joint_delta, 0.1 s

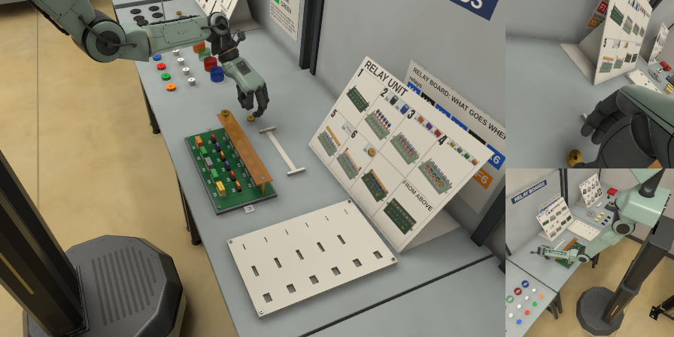R joints -17 22 60 -37 -81 90, 644 43 54, 0 0 -100, 38 -93 0, 38, tips 20 27 149, 31 85 150, 8 84 150, -14 48 80. Torso joints 813. Base. Camera 228 -876 784, 30 64 -71, 91 -42 -1

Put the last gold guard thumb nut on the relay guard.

R500504477498515512501t500500500i500500500m500500500r500500500
